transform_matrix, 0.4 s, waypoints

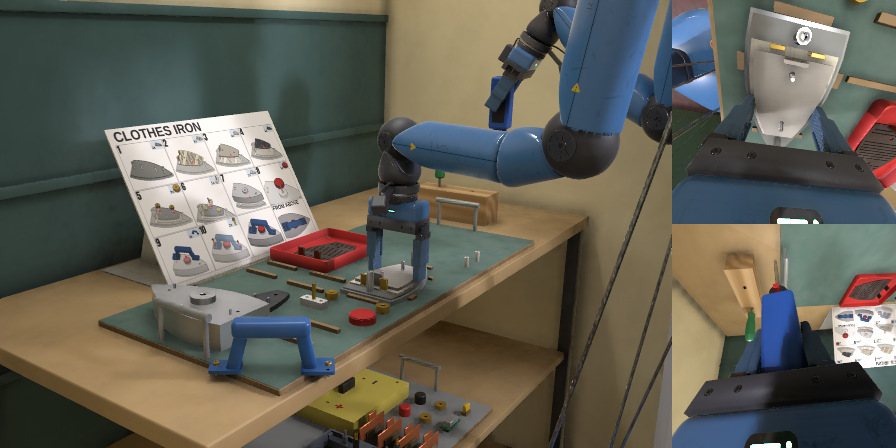R 463 -280 289, 50 8 -86, -17 99 0, 46. L 442 143 37, 0 0 -100, 100 1 0, 78. Base. Camera -165 1154 427, 57 -78 -26, -81 -59 1
right matrix: -0.852 -0.171 0.496 0.463 -0.148 0.985 0.084 -0.280 -0.503 -0.001 -0.864 0.289; gripper: 0.046
left matrix: -0.006 1.000 0.001 0.442 1.000 0.006 -0.004 0.143 -0.004 0.001 -1.000 0.037; gripper: 0.078
base: 0.000 0.000 0.000

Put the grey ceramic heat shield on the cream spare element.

right matrix: -0.852 -0.171 0.496 0.462 -0.148 0.985 0.084 -0.280 -0.503 -0.002 -0.864 0.290; gripper: 0.036
left matrix: -0.015 1.000 0.001 0.441 1.000 0.015 -0.004 0.143 -0.004 0.001 -1.000 0.037; gripper: 0.094
